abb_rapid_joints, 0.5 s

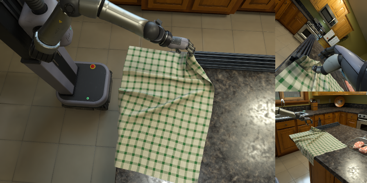R joints 143 -17 -14 78 45 -9 -21, 695 -125 1029, 40 -3 -91, 91 -13 40, 34, tips 13 16 104, 18 62 105, 3 63 105, -11 63 102. Torso joints 660. Camera 519 -581 1767, -2 32 -95, 100 7 0
MoveAbsJ [143.1,-17.4,-13.9,78.2,44.8,-8.7,-20.9], vmax, fine, tool0;
g_MoveTo 34.0;
Set_thumb [12.7,15.9,104.3];
Set_index [17.5,62.5,105.3];
Set_middle [3.2,62.6,105.2];
Set_ring [-10.7,62.9,102.1];
Set_torso [660.3];

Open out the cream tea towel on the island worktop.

MoveAbsJ [141.8,-7.9,-6.5,74.0,40.4,-11.5,-29.9], vmax, fine, tool0;
g_MoveTo 39.8;
Set_thumb [12.7,12.9,104.3];
Set_index [17.5,65.5,105.3];
Set_middle [3.2,65.6,105.2];
Set_ring [-10.7,65.9,102.1];
